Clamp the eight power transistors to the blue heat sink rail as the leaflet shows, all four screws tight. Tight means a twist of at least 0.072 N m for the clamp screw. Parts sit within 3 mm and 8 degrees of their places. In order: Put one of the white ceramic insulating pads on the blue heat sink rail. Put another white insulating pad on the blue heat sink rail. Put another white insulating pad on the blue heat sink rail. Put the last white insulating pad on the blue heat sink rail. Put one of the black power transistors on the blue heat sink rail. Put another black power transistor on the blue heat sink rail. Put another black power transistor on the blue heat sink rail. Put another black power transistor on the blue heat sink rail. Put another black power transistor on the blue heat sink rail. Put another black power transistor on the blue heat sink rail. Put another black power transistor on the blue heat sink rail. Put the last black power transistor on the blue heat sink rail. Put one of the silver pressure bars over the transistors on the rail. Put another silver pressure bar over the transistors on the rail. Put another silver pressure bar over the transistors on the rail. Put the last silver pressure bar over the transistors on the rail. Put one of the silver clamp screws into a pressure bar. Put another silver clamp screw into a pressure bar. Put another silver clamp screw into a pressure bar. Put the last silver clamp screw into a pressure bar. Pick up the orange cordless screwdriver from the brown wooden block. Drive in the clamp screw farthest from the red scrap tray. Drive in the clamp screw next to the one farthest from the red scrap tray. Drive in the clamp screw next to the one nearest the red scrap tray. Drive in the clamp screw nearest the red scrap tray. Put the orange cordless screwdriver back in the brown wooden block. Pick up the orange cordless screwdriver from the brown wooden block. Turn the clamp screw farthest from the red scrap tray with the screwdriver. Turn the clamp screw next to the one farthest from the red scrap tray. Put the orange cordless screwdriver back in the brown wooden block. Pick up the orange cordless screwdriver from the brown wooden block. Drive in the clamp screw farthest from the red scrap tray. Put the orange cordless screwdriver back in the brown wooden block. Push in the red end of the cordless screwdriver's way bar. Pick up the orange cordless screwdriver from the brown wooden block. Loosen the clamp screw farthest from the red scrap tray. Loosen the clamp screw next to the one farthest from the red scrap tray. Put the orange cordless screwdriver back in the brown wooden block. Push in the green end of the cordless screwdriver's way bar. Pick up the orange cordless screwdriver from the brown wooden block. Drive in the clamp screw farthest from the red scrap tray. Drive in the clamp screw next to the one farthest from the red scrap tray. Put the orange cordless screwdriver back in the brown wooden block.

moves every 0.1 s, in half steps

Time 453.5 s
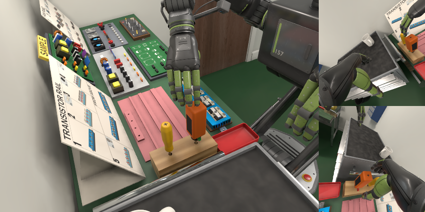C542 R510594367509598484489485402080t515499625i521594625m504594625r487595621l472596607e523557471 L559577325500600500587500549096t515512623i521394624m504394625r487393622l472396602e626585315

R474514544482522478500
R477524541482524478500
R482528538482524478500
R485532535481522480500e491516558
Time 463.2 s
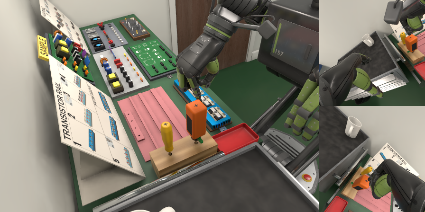C542 R512592359500600500412500453000t521544580i517547624m506544574r490540566l478539560e542547448 L559577325500600500587500549096t515512623i521394624m504394625r487393622l472396602e625585315

Rt498492529i497529505m499501520r500499513l501498505
Rt495468543i499545503m498528544r499507537l500501526
Rt495451533i504546498m498554544r498544552l497525546
Rt496454513m499551526r498561539l493560537
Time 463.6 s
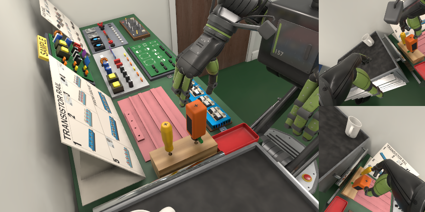C542 R512592359500600500412500453069t516506626i518597627m504582624r488564617l475550601e542547448 L559577325500600500587500549096t515512623i521394624m504394625r487393622l472396602e625585315

Ri504515497m500531506r499550515l494561514
Rt500489498m500516500r500523500l499535496
Rt500496499r500512498l501512495
Rl500506497
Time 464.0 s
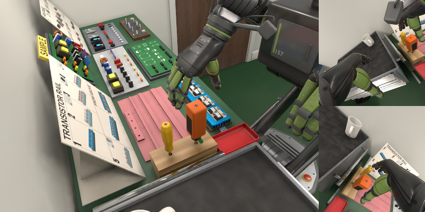C542 R512592359500600500412500453096t515488623i521604625m504606626r488604622l473602604e542547448 L559577325500600500587500549096t515512623i521394624m504394625r487393622l472396602e625585315

R499502502498502499500t500508502i500493501m500493500r500494499l500498501
R499520502498506499500t500513501i500488500m500489499r500488500l500492504e491510495
R501538502500508500500t500513501i500491500m500489500r500488500e483522495
R499550502500506500500t500510500i501494499m500488500r500488500l500492503e473532494
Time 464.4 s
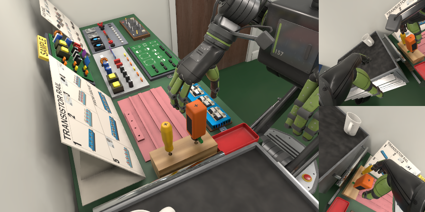C542 R512598359500600500410500457076t515502625i521592626m504594625r488592622l472595607e540549447 L559577325500600500587500549096t515512623i521394624m504394625r487393622l472396602e625585315

R499556502t500509499i501492499m500489500r500495500l500491502e466538496
R502552501t500510500i500495500m500497500r500497500l500496502e468538496
R504546501t500503500m500497500r500497500l500497501e474536496
R503534503t500509500i500495500m500496500r500497500e482528499
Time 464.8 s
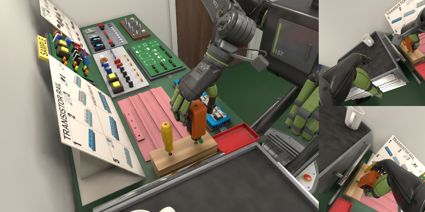C542 R512609358500600500410500457061t515510625i521586626m504586625r488586622l472588609e533557447 L559577325500600500587500549096t515512623i521394624m504394625r487393622l472396602e625585315

R501522504t501521497i500488499m500492499e488520498
R501510504t500504500i500498500m500498500
Rt499490500i500504500m500502500
Rt499485500
